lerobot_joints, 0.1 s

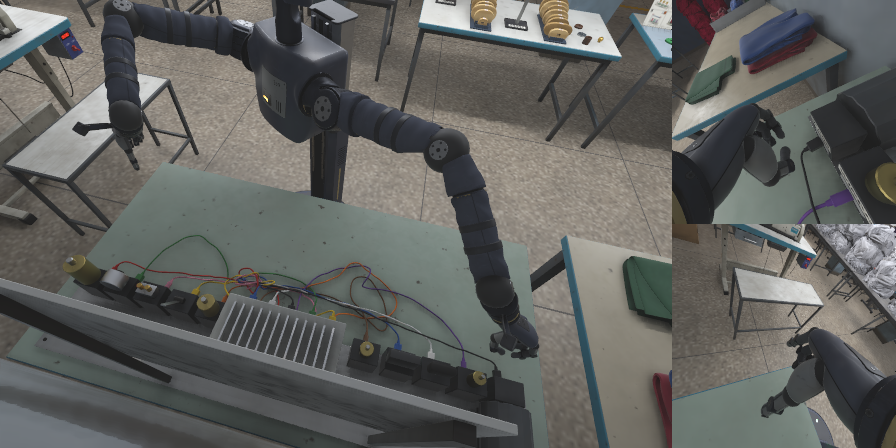R joints 110 22 -117 94 -91 103 -15, 544 -179 142, 16 -1 -99, -10 -99 0, 72, tips 15 -13 123, 15 105 124, 6 44 74, -10 40 66, -21 39 59. L joints 26 106 -84 53 -82 36 -85, 125 930 72, 21 16 -97, 59 -81 0, 5, tips 17 -32 106, 18 -62 108, 7 -43 74, -10 -40 66, -21 -39 60. Torso joints 650. Base. Camera 583 766 862, -41 -40 -82, -75 66 5
{"right_j1.pos": 110.2, "right_j2.pos": 21.6, "right_j3.pos": -116.8, "right_j4.pos": 94.2, "right_j5.pos": -90.7, "right_j6.pos": 103.4, "right_j7.pos": -15.1, "right_grip.pos": 75, "right_thumb_x.pos": 15.3, "right_thumb_y.pos": -12.6, "right_thumb_z.pos": 122.8, "right_index_x.pos": 14.8, "right_index_y.pos": 105.3, "right_index_z.pos": 123.8, "right_middle_x.pos": 6.1, "right_middle_y.pos": 43.5, "right_middle_z.pos": 74.0, "right_ring_x.pos": -10.1, "right_ring_y.pos": 40.3, "right_ring_z.pos": 66.0, "right_little_x.pos": -21.1, "right_little_y.pos": 39.0, "right_little_z.pos": 59.5, "left_j1.pos": 26.3, "left_j2.pos": 106.4, "left_j3.pos": -84.2, "left_j4.pos": 53.3, "left_j5.pos": -81.6, "left_j6.pos": 36.3, "left_j7.pos": -85.0, "left_grip.pos": 6, "left_thumb_x.pos": 17.4, "left_thumb_y.pos": -32.3, "left_thumb_z.pos": 106.2, "left_index_x.pos": 18.1, "left_index_y.pos": -62.3, "left_index_z.pos": 107.6, "left_middle_x.pos": 6.6, "left_middle_y.pos": -43.2, "left_middle_z.pos": 74.5, "left_ring_x.pos": -10.2, "left_ring_y.pos": -40.2, "left_ring_z.pos": 66.1, "left_little_x.pos": -21.1, "left_little_y.pos": -38.8, "left_little_z.pos": 59.8, "t1.pos": 649.7, "forward.pos": 0.0, "left.pos": 0.0, "turn_left.pos": 0.0}

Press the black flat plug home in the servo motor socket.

{"right_j1.pos": 110.2, "right_j2.pos": 21.6, "right_j3.pos": -116.8, "right_j4.pos": 94.2, "right_j5.pos": -90.7, "right_j6.pos": 103.4, "right_j7.pos": -15.1, "right_grip.pos": 74, "right_thumb_x.pos": 15.4, "right_thumb_y.pos": -12.6, "right_thumb_z.pos": 122.8, "right_index_x.pos": 14.8, "right_index_y.pos": 105.3, "right_index_z.pos": 123.8, "right_middle_x.pos": 6.1, "right_middle_y.pos": 43.5, "right_middle_z.pos": 74.1, "right_ring_x.pos": -10.1, "right_ring_y.pos": 40.3, "right_ring_z.pos": 65.9, "right_little_x.pos": -20.6, "right_little_y.pos": 38.6, "right_little_z.pos": 58.8, "left_j1.pos": 25.8, "left_j2.pos": 105.2, "left_j3.pos": -83.3, "left_j4.pos": 51.9, "left_j5.pos": -82.1, "left_j6.pos": 37.1, "left_j7.pos": -84.3, "left_grip.pos": 5, "left_thumb_x.pos": 17.3, "left_thumb_y.pos": -32.2, "left_thumb_z.pos": 106.2, "left_index_x.pos": 18.0, "left_index_y.pos": -62.0, "left_index_z.pos": 107.6, "left_middle_x.pos": 6.5, "left_middle_y.pos": -43.3, "left_middle_z.pos": 73.8, "left_ring_x.pos": -9.8, "left_ring_y.pos": -40.2, "left_ring_z.pos": 66.0, "left_little_x.pos": -20.5, "left_little_y.pos": -38.8, "left_little_z.pos": 59.8, "t1.pos": 649.7, "forward.pos": 0.1, "left.pos": 0.0, "turn_left.pos": 0.0}
